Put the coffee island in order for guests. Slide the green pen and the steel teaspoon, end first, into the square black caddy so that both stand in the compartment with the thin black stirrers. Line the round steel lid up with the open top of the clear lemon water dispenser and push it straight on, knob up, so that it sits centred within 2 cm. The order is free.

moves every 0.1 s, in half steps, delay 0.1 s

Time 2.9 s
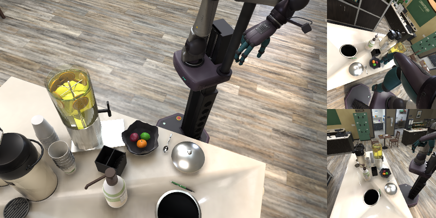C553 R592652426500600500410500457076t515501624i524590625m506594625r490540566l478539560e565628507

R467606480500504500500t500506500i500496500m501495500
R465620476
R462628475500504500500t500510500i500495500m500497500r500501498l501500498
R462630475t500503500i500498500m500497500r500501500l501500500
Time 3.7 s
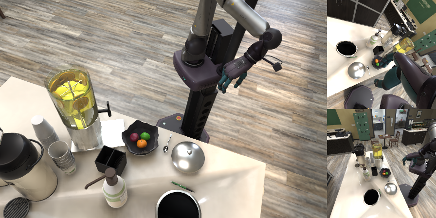C553 R582688418500600500408500460049t515516624i524580625m506580625r490540565l479539558e563628509

R462632475500504500500
R462632475500504500500
R462632475
R462630475500504500500
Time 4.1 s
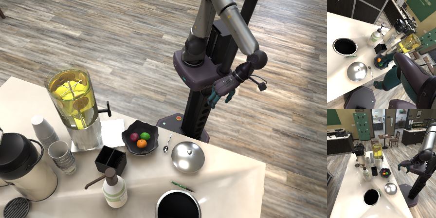C553 R577706414500600500408500462057t515511625i524583625m506583625r490540566l479539560e564629502

R463630477
R462630475498504500500
R461630477
R462630475498504500500
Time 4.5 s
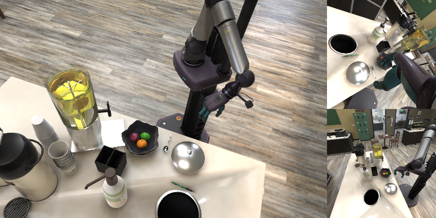C553 R570730409500600501407500464057t515511625i524583625m506583625r490541566l479539560e565632491

R463630477
R462630475500504498500
R462630475
R463630477498504500500
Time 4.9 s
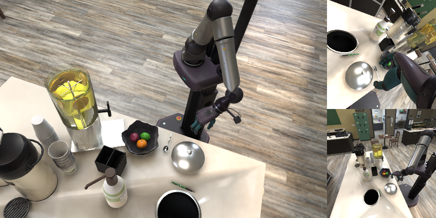C553 R565748405500600500406500465057t515511625i524583625m506583625r490541566l479539560e567638478

R465628478498504500500
R472620481
R479608486
R484588493
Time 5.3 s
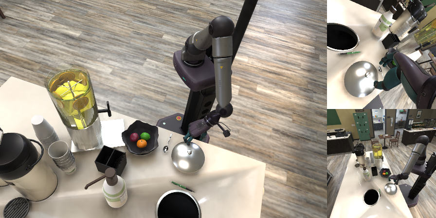C553 R559771401500600500405500468057t515511625i524583625m506583625r490541566l479539560e570648463

R491564498
R496538501
hold
hold
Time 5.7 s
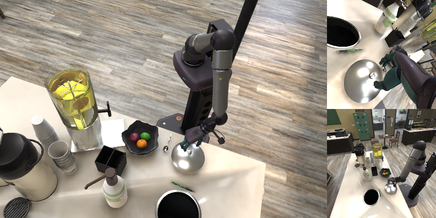C553 R557783399500600500405500468057t515511625i524583625m506583625r490541566l479539560e573656456

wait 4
R501498504
hold
hold
hold
R501506504t500507500i500493500m500493500
R500516502t500504500i500498500m500498500
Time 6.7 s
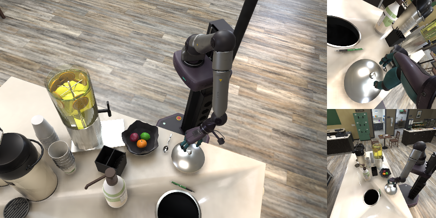C553 R557784399500600500405500468057t515511625i524583625m506583625r490541566l479539560e573656456

R500532502t501514498i500494499m500494498r500500498l500500498
R500546502t500504500i500495500m500495500r500499500l500499500
R501554504t500503500r500500501
R502554502t499500501i500496501m500496501l500500501
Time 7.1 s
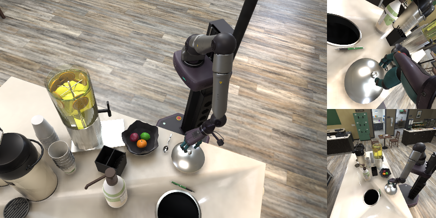C553 R557788399500600500405500468039t516522624i524576625m506576624r490540565l479539559e574659453

R502546502t500508499i500496499m500497499r500500499l500501500
R501540504t501520495i499490498m500491497r500500497l501501498
R499530504t500499500i501500500m500499500r499500500l501500500
R498520502i500503501m500502501r500500501l500500501
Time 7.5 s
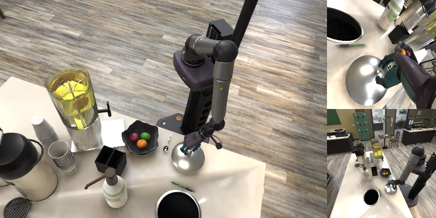C553 R557796399500600500405500468025t515529623i523569624m506570624r490540565l479539559e577665450

Rt499488503
R500504502t500495501
Rt500499500
hold
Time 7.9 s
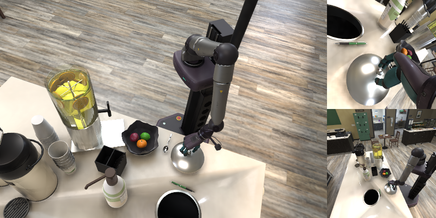C553 R557799399500600500405500468036t515521625i523572625m506572625r490540566l479539560e578667448

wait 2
Rt500513500i500488500m500489500
hold
Rt500503500i500497500m500498500
Rt501505498i500499499m500500499r500500499l500500499
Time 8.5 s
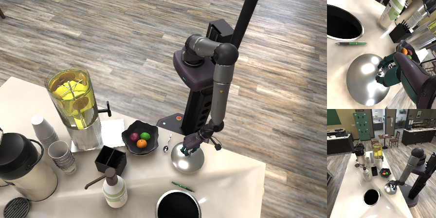C553 R557799400500600500405500468020t515529625i524564626m506564626r490540566l479539560e578667448

Rt502512496i499496498m500497498r500500497l500500497
Rt502517494i499492497m499493497l501500497
Rr500500497
Rt501516495i499490497m500491497r500500497l501501498
Rt501514496l501500498
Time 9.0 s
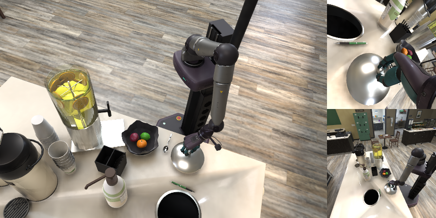C553 R557799400500600500405500468016t515533623i524564625m506564624r490540563l479539557e578667448

Rt500510497i499491498r500500497l500500498
Rt501511497l500500498
Ri498492498m500494498r500501497l500500498
Rt501512496i498492498l500501498
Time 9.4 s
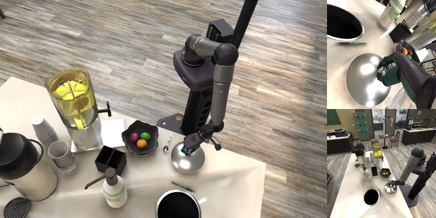C553 R557799400500600500405500468010t515536623i524561625m506561624r491540559l479540554e578667448

hold
Rt501510497i499493498m499495498r499501499l500501499
R500496502t500507498i499494498m500497499r499501499l500501499
hold
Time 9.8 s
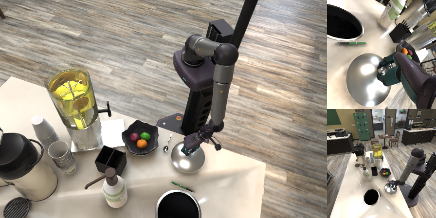C553 R557799399500600500405500468010t515536623i524561625m506560624r490541557l479541552e578667448

Rr500501499
hold
hold
R500492502
R500478502e500482500
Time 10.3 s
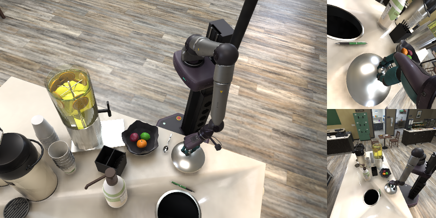C553 R557799399500600500405500468011t515535623i524561625m507561624r490542556l478542551e578667448

R498460502e498464500
R498444502e498448500
R499436504t501509497m499496498r500501500e498442500
R501440504t501511497i499493498m499495498e500444498
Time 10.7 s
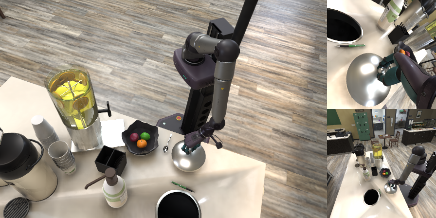C553 R557793399500600500405500468010t515535623i524561625m507561624r490542556l478542551e578663449

R501452504t502513496i498492498m500494498e501456496
Ri498492497m500494497
Rt502513496i498490497m500493497
Rt501513496i499491497
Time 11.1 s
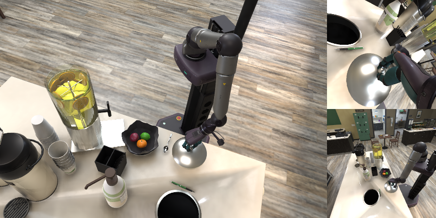C553 R557787400500600500405500468010t515536623i523561625m506560624r490543556l478542551e578655448

hold
hold
Rt501512496m500495498
Rt501511497i498492498
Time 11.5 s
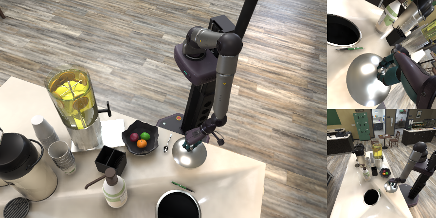C553 R557786400500600500405500468009t515536623i524560625m506560624r490543556l478542551e578655448

R499492504
R495484507500502500500t501510497i498493498
R489468516t501510497i499494498m500496498
R481444526t501509497
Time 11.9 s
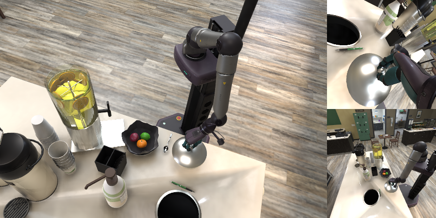C553 R557786400500600500405500468010t515535624i524560625m506560624r490543556l478542551e578654449

R473420538500504500500t501508498i499495499m500497499
R464396546
R460382553500506500500t501507498i499494498
R456374558500506500500i499495498
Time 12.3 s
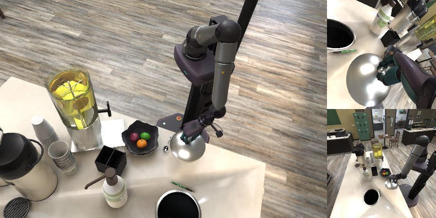C553 R553775404500600500405500469011t515535624i524561626m506560625r490543556l478542551e574645455

R455374558500506500500t500506498m500497498
R453372558500506500500m500498499
R450374557502506500500t501507498
R450372557502506500500t501509497i499494498m500497498
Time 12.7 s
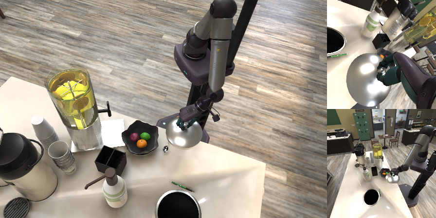C553 R545753414500600499404500473011t515534624i524560625m506560625r490543556l478542551e568629471

R448374557502506500500m500496498
R446374556500506500500
R444376554500506500500t501510497i498493498m500495498
R441376553500508502500t501511497
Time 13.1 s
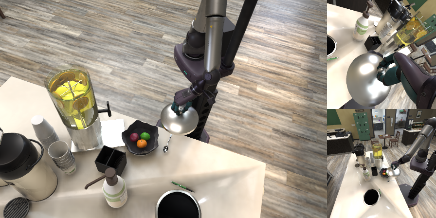C553 R537733422500600500403500476010t515535623i524560625m506560624r490543556l478542551e562619491

R437378551500508502500
R433378550500508500500
R428380549500508500500t501510497
R424382546
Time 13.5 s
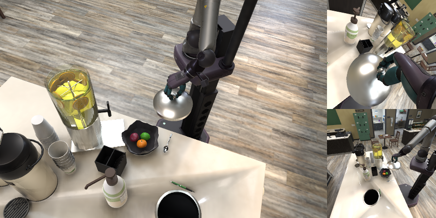C553 R528717429500600500402500480010t515535624i523560625m507560624r490543556l478542551e559615511

R419386543500506500500t501509497m500496498
R412390538500508500500
R405394535500508500500i499494498
R398400533500508502500
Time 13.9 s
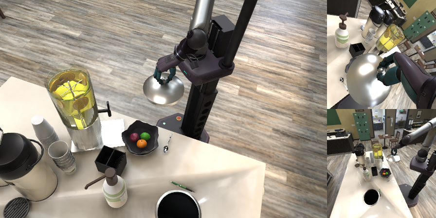C553 R514697436500600500401500484010t515535624i523560625m507560624r490543556l478542551e560614524

R393404528500508502500
R386412523500508502500
R379420516500510500500
R374428511500510500500
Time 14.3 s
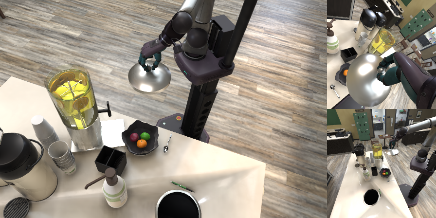C553 R497682440500600500401500488010t515535624i524560625m507560624r490543556l478542551e561614526

R371436506500510500500
R367444500500508502500
R365452497500508502500
R362460491498508502500
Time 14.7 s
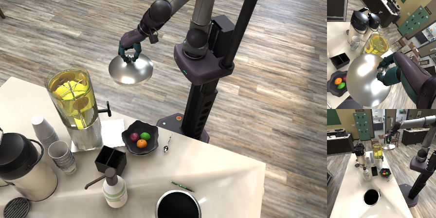C553 R479674440501600500400501493010t515535624i524560625m507560624r490543556l478542551e558614517

R359468488498508502500
R358474484498508502500
R360480481498508502500
R359486479498508500500
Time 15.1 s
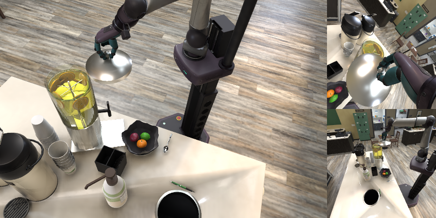C553 R454668437500600500400500498010t515535624i524560625m507560624r490543556l478542551e550617501

R361490477498508500500
R360492475500508502500
R364496472500508502500
R374504474
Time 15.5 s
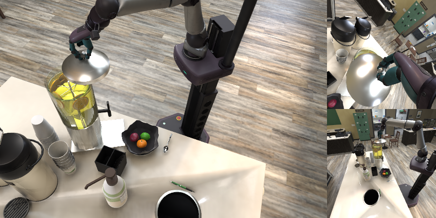C553 R431667433501600500400501502010t515535624i524560625m507560624r490543556l478542551e534625487

R392512479498506502500
R418520486
R445524493
R471522498
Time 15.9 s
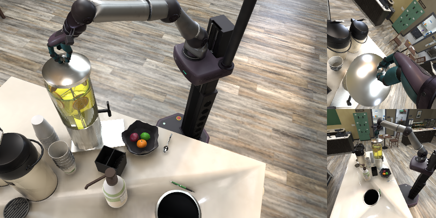C553 R414669429500600501400500506010t515535624i524560625m507560624r490543556l478542551e516638478

R490516500
hold
R501502504
hold
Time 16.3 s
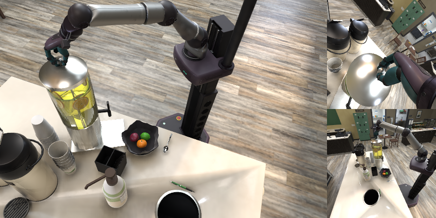C553 R412672428500600500400500506010t515535624i524560625m507560624r490543556l478542551e512642477

R501498506
hold
hold
R505498505
R507500505
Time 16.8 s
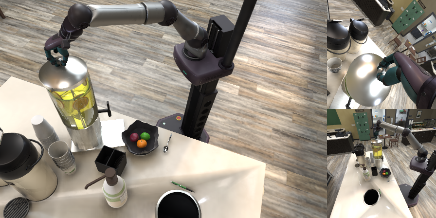C553 R412672428500600500400500506010t515535624i524560625m507560624r490543556l478542551e513642477

R509504504
R509508504
R509514502
R507518503
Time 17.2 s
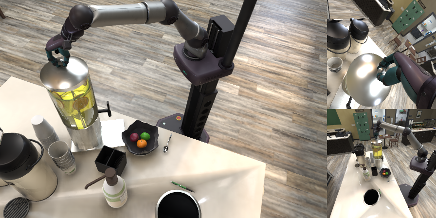C553 R413674428500600500400500506010t515535624i524560625m507560624r490543556l478542551e514640477

R505520503
R503520505
R501520506
R501520506
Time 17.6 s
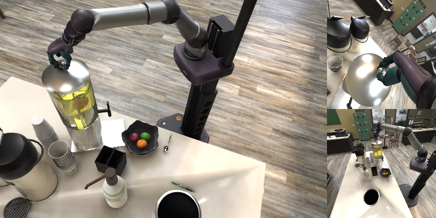C553 R413677428500600500400500506010t515535624i524560625m507560624r490543556l478542551e515639477

R501516504
R501510504
R503506504
Rt501512497i499493498m499495498
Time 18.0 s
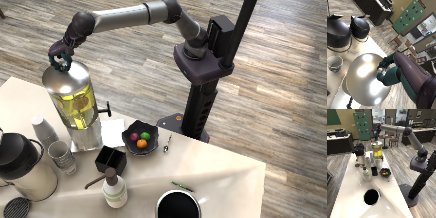C553 R413679428499600500400499506011t515534624i523560625m507560624r490543556l478542551e516639477

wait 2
Rm500496498
Rt501510497i499494499
R501508504t501507498i499496499m500498499
R501506504t500503499i500499499m500499499
R501502504t500499500i500501500m500501500
Rt500497500i500504500m500503500
Rt500495500i500506500m500505500
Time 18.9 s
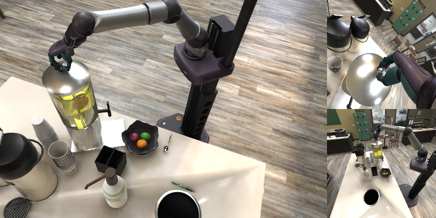C553 R413679428499600500400499506012t515534624i524560624m506560624r490543556l478542551e516639477

Rt500482500i501519501m500516501r500499502l500499501
R503500505t501477500i500522501m500520501r500498506l501498505
R503492505t501484500i500512500m500522500r500499504l500499504
R503484505t500495500i500502500l500499502
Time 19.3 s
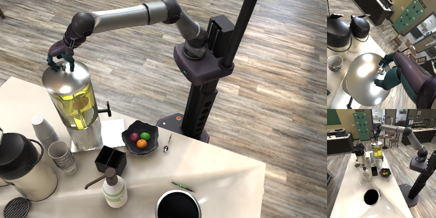C553 R413680428500600500400500506051t515514624i524581626m506578625r490541560l479540555e516639477

R505470507t500501500i500498500m500501500r500500502l500500502
R512460510t500502500m500494501
R526456519
R545460532r500500502l500500502
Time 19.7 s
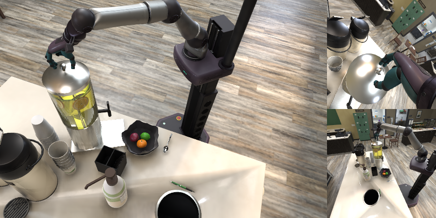C553 R414675429500600500400500506054t515513624i524580625m506582625r490541563l478540557e516639477

R571472547
R589484558r500500502
R596494562
R589500560500500498500r500499501l501499501
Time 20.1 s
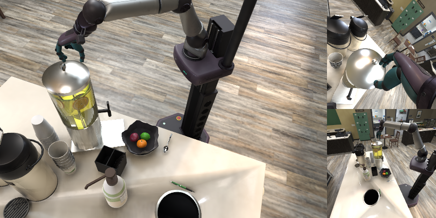C553 R422671434499600500400499506053t515513624i524580625m506581625r490541564l478540559e526630483

R571502549r500499501
R550504535
R529502523
hold
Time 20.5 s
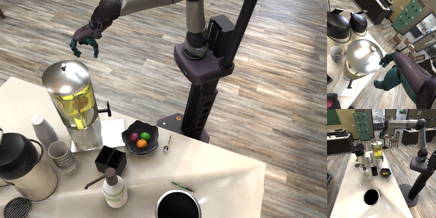C553 R435672442500600500400500506053t515513624i524580625m506581625r490540566l479539560e537622491

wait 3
R503498504
hold
R503498504
hold
R503498505
hold
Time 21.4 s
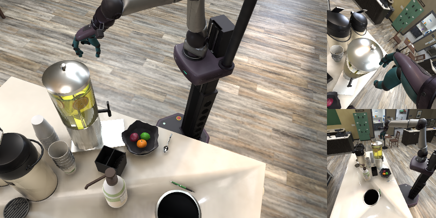C553 R436672443500600500400500506053t515513624i524580625m506581625r490540566l479539560e539621492

hold
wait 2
Rt500498501i499504501m500495498
Rt500490501i497512501m499482489
Rt500482500i495520500m499469471
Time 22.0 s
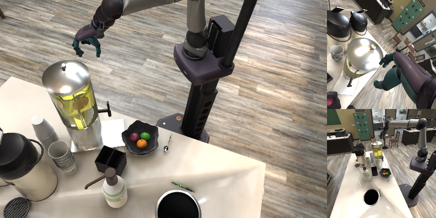C553 R437672443500600500400500506053t515512625i524582626m506579625r490540566l479539560e539621493

Rt500479498i494518498m500471459
Ri494511497m501486466
Rt500493498i498505498m501495480
Ri498502499m501499492
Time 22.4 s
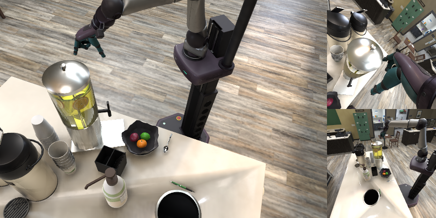C553 R437672443500600500400500506070t515489623i516604624m506545579r490540566l479539560e539621493

hold
Ri499502499
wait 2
R502500502t500502501i500499501
R509504496500502500500t500518502i500488501
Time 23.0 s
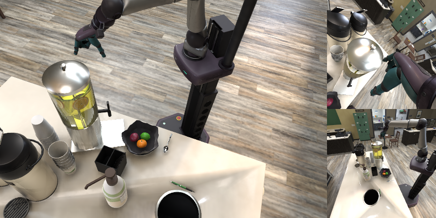C553 R437672443500600500400500506070t515488623i515603625m506544575r490540566l479539560e539621493

R518512486502502498500t500517502
R533526471503504493500t500512500i500489500e507508476
R548540454504506489500t500508499i500490499
R565554438505508487500t500510500i500489500
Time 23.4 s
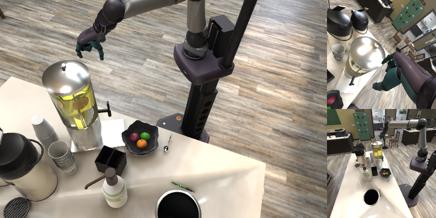C553 R440674440502600501400502507046t515505625i515588626m506544575r490540566l479539560e540621491

R577566427507508486500t500512500i500488500
R587574425510510488500t500511500i500493500
R592578429510510490500i500495500
R594582432511510492500t500502500i500496500
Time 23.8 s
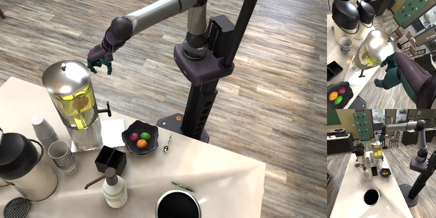C553 R450683430509600504401508511027t515518625i515576625m506544575r490540566l479539560e541624485

R593586436511510494500t500499500i500498500
R595590442513510495500t501506499i501492499m500500498r500500499l500500499
R594594449513510495500t500503499i500497499m500500499r499500500l500501500
R595598452514510497500t499500500i500501500m500500501r500500501
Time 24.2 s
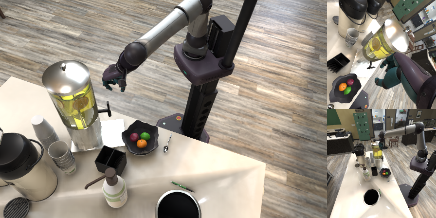C553 R466699418513599511402511518019t516523624i516570625m506544573r490540565l479539559e545627477

R593602457512510500500t499498501m500500501r500500501
R593606463513508504500
R589606468513508505500l500499500
R588610472513508505500
